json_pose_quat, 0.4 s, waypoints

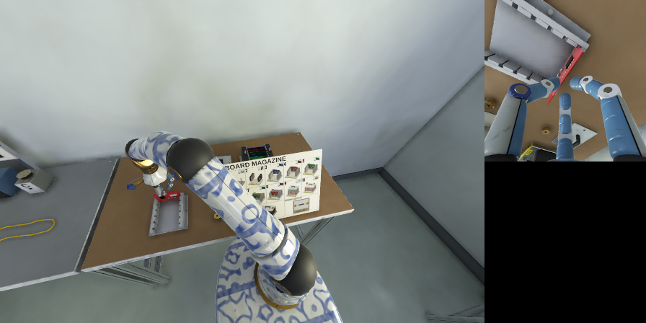R 488 377 950, 0 0 -100, 100 -2 0, 18, tips 0 -17 147, 15 8 146, -15 8 146. Base. Camera 16 132 1595, 64 -16 -75, -24 -97 0
{"arm": {"position": [0.488, 0.377, 0.950], "rotation": [0.001, -0.715, -0.699, -0.001], "gripper": 0.018, "thumb": [0.000, -0.017, 0.147], "index": [0.015, 0.008, 0.146], "middle": [-0.015, 0.008, 0.146]}, "base": [0.000, 0.000, 0.000]}

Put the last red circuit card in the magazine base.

{"arm": {"position": [0.488, 0.376, 0.934], "rotation": [0.001, -0.715, -0.699, -0.002], "index": [0.016, 0.009, 0.147], "middle": [-0.015, 0.008, 0.147]}}
